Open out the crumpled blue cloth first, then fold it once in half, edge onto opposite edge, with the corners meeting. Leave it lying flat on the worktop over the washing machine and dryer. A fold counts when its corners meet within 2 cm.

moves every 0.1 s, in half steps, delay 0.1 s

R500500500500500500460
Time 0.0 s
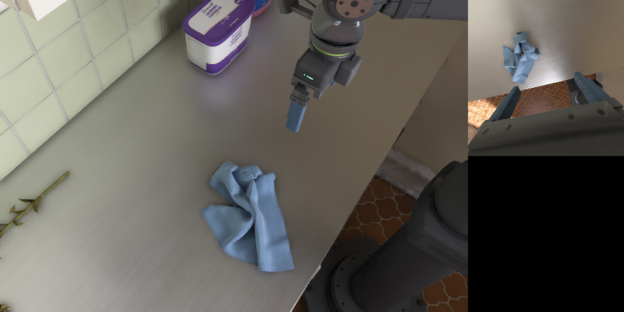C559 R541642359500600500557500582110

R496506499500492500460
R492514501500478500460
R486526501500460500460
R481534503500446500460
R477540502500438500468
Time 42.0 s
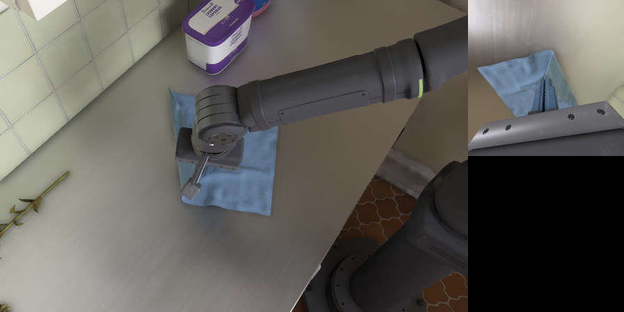C559 R501686350485597517403483516002

R583486478502558521500
R582488472502556521500
R580488472502554521500
R567490476501548518500
R554492481501538516500
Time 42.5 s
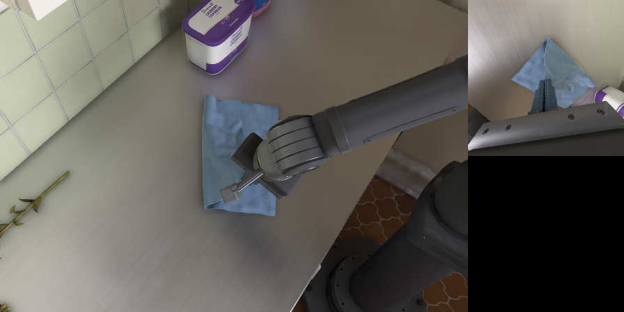C559 R522682344478593528427465558002

R530498489501522508500
hold
hold
hold
hold
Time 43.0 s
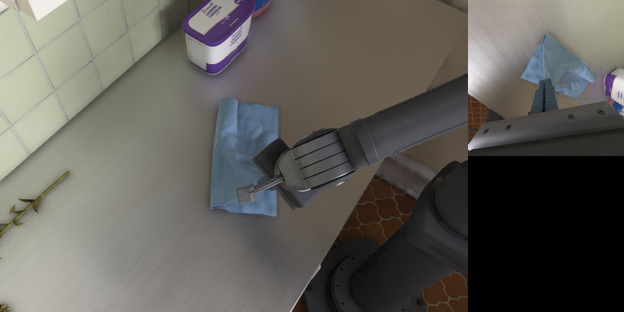C559 R526682343477592531434462565002

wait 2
R510520492507504507500
R521540483511506516500
R526558480515508521500
R526566480515508521500
R519562483511506516500
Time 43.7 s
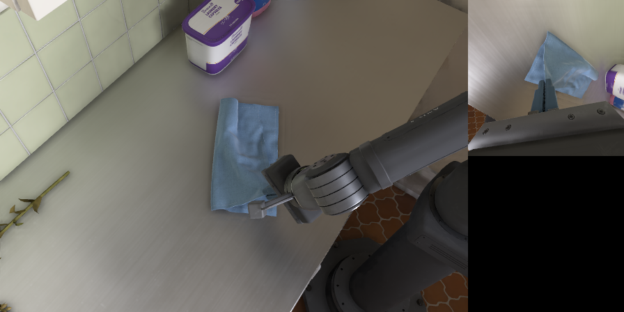C559 R530691340469586539442450564002

R516548489506504511500
R509528496503502505500
hold
hold
hold
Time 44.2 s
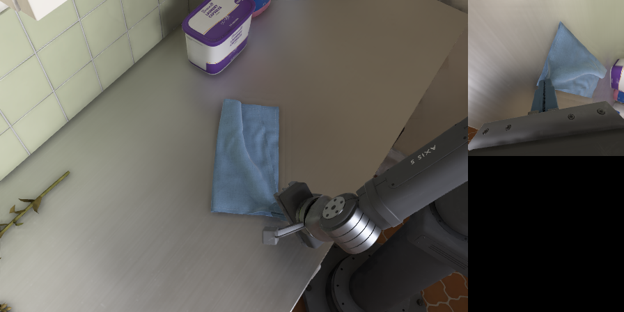C559 R532700338464582544447443563002

hold
R500500500500500500522
hold
hold
hold
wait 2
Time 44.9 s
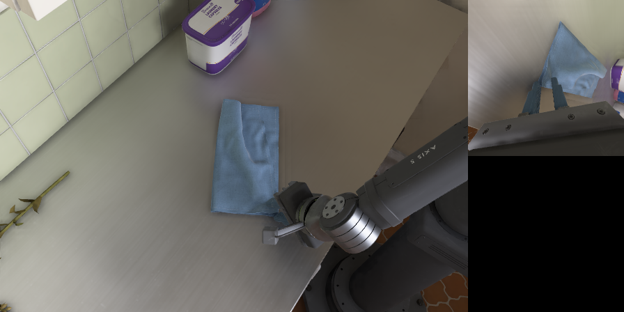C559 R532700338464582544447443563024

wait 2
R503490496
R510474488
R515458482493500495500
R515448482480502484500
R510452500471508479500
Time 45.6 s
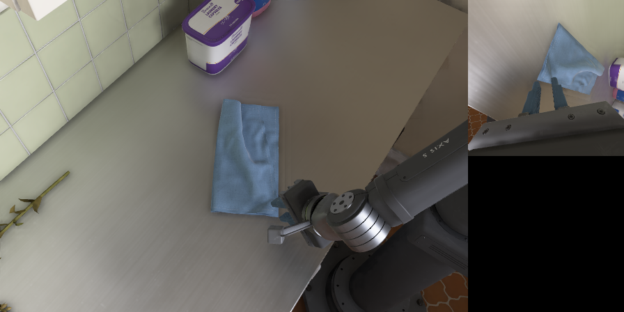C559 R535692335468586539445450567024

R505464527469518482500
R497482560474534489500
R493494586478552496500
R489502604482566499500
R489504608484568501500
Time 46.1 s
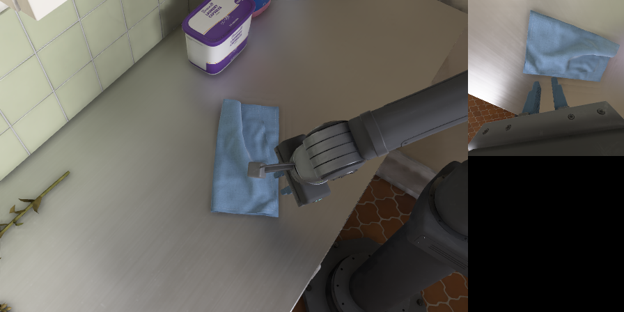C559 R534687351487596525471472592024

R487504616484570501500
R487504616483568503500
R488504614483568503500
R488504614482568501500
R486504613482568501500
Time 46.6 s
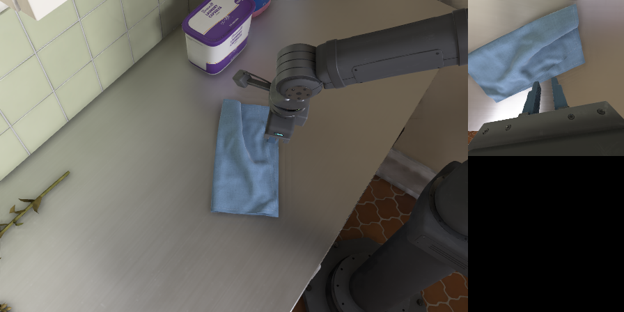C559 R531688381498599512532489594024

R486504609484566501500
R486504601486560501500
R488504579490548500500
R493502552494532501500
R496500522
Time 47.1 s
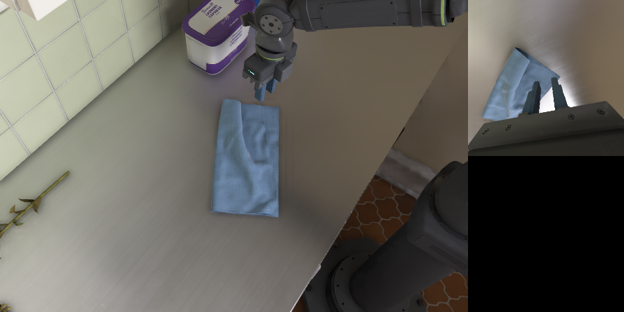C559 R528689404500600500572499569024

hold
hold
R500500500500500500500
hold
hold
R500524500500514500500
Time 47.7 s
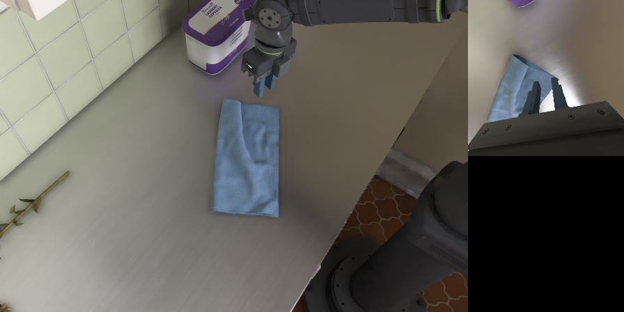C559 R528689405500600500573500568024

R498546500500528500500
R496554499500534500500
R498544500500530500500
R498536500500518500500
R500522500
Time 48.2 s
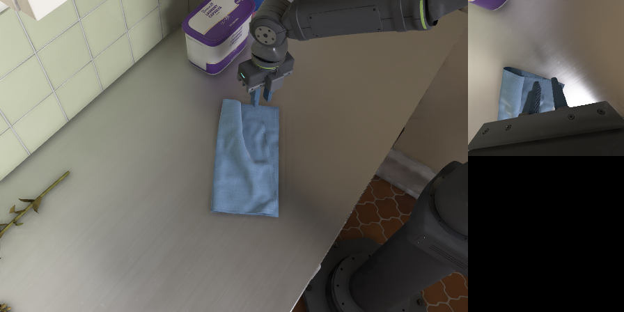C559 R527700405500600500587500549024

R500518500
R500516500
R500512500
hold
hold
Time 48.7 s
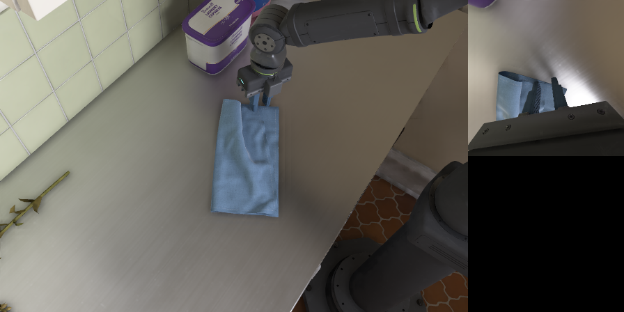C559 R527703405500600500587500549024

R500502498500500500476
hold
hold
hold
hold
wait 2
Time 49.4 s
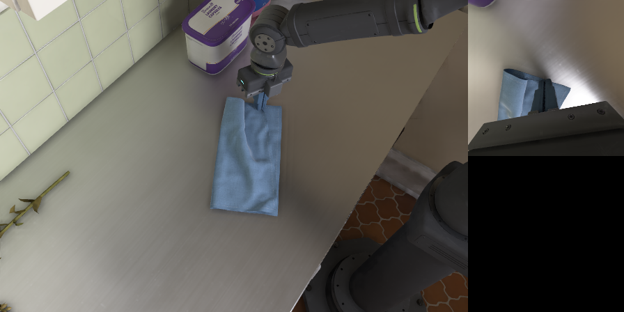C559 R527703404500600500587500549002

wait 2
R502484498497502506500
R505464497494502513500
R509448496491502519500
R511444494490504523500
R516442491487508526500
R520448489484508530500
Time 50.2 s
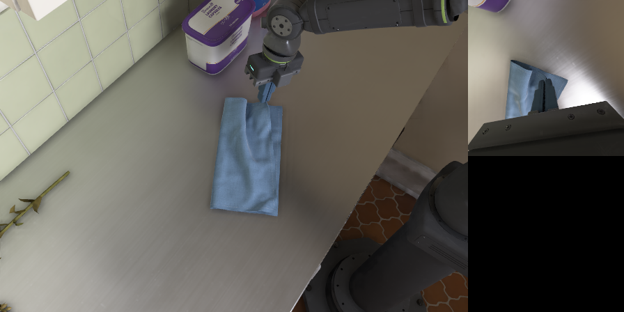C559 R529692403485599493587516546002

R522458492484508530500
R521470494487508526500
R511484496491504515500
R504494499
hold
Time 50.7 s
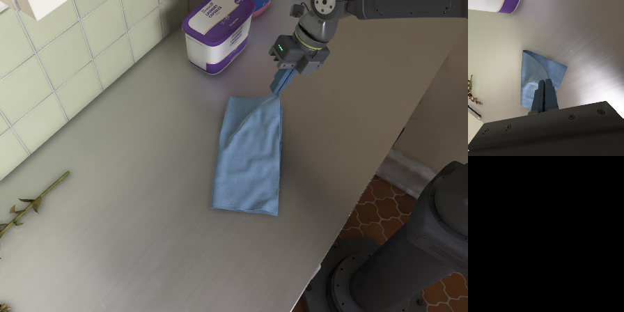C559 R533684401465592485584539538002

hold
hold
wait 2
R508518503496500509500
R515536507491502519500
R519552509490502523500
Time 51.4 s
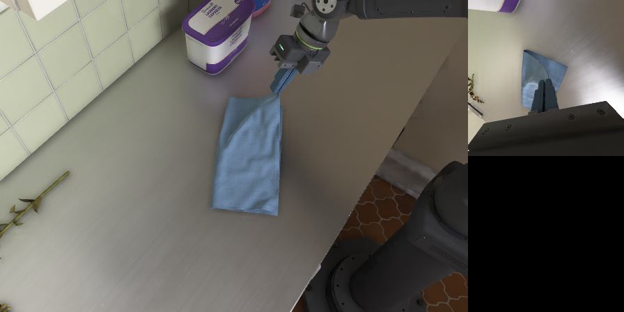C559 R535687402461590482582543537002

R519558509492502521500
R515554509493502517500
R509540506494502511500
R506522503497500506500
hold
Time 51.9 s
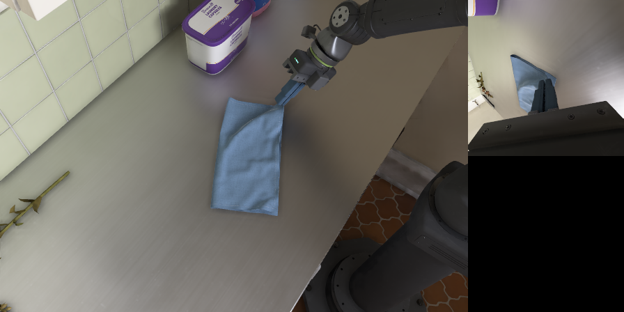C559 R538699404448582477576557532002

R500500500
hold
hold
R500500500500500500520
hold
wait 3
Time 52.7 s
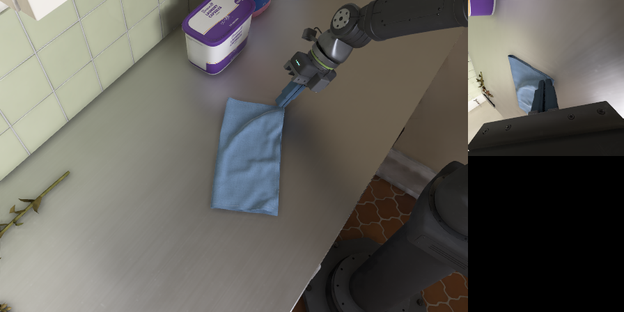C559 R538700404448582477575557533018

hold
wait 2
R504492501
R513480504
R519468507503500496500
R519460509504500489500
